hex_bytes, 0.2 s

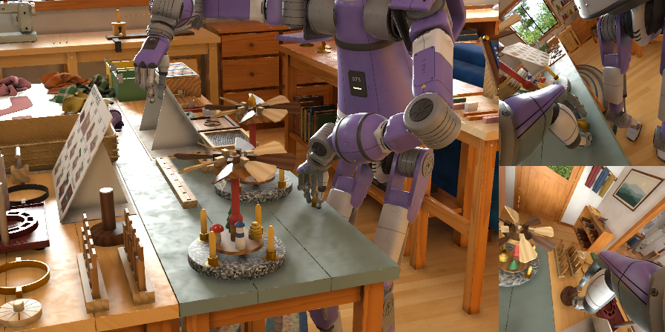R -227 373 1630, 0 100 0, -38 0 -93, 12, tips 15 28 124, 15 66 126, 6 44 74, -10 41 66. L 163 684 1721, 1 100 0, 31 0 -95, 30, tips 15 -24 124, 24 -70 125, 7 -69 125, -10 -40 66. Base. Camera 701, -1 32 95, 100 2 0

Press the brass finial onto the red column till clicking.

800800800800800800DFA800800800800800800800800800800800800800800800800800800E128017BC80180184C801800848802800800800800800800
